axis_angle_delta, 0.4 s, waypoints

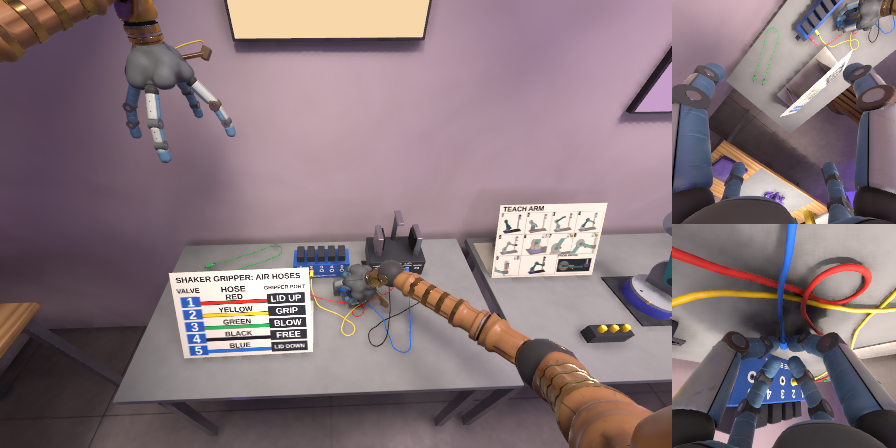R 730 -53 30, 36 48 -80, -22 88 43, 23, tips 0 -22 179, 21 -1 179, 0 21 179, -20 0 178. L 765 336 657, 0 0 -100, 0 -100 0, 195, tips 0 110 179, 110 0 179, 0 -110 179, -110 0 179. Base. Camera 121 -2 963, 72 -3 -70, -4 -100 0

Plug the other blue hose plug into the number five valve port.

right position: 0.2 0.2 0.3; rotation: -0.86 0.50 -0.03 1.1; gripper: 2.3; thumb: 0.0 0.1 0.0; index: 0.1 0.1 0.0; middle: 0.0 0.1 0.0; ring: -0.1 0.0 0.0
left position: 0.0 0.0 0.0; rotation: 0.35 -0.94 0.01 0.1
base: 0.0 0.0 0.0
